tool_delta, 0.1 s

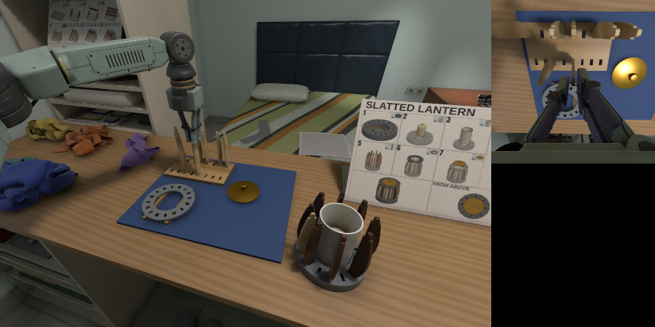R -172 318 615, 0 100 0, 96 0 -28, 12. Base. Camera 1265, -1 57 82, 100 2 0

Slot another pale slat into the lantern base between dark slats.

R500500508500500500488 B500500500
